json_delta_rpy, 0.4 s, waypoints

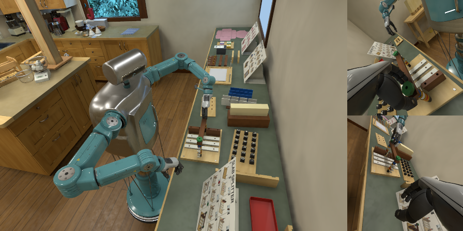R 358 -309 1074, 0 0 -100, 71 70 0, 33, tips 15 23 124, 22 70 125, 4 71 125. L 445 205 1038, 0 1 -100, -7 100 1, 50, tips 15 -14 124, 21 -79 125, 4 -79 125. Base. Camera 582 -832 1893, -25 73 -63, 96 25 -9

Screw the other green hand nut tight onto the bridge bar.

{"right": {"position": {"x": -0.2, "y": -0.1, "z": -0.2}, "thumb": {"thumb_x": -0.2, "thumb_y": 0.2, "thumb_z": -0.4}, "index": {"index_x": 0.1, "index_y": -0.8, "index_z": 0.5}, "middle": {"middle_x": -0.2, "middle_y": 0.0, "middle_z": -0.5}}, "left": {"position": {"x": 0.0, "y": -1.4, "z": 0.3}, "rotation": {"roll": -0.6, "pitch": 0.2, "yaw": 36.6}, "grip": 0.53, "thumb": {"thumb_x": 0.1, "thumb_y": 0.1, "thumb_z": 0.0}, "index": {"index_x": 0.0, "index_y": -0.1, "index_z": 0.0}, "middle": {"middle_x": 0.0, "middle_y": -0.1, "middle_z": 0.0}}}
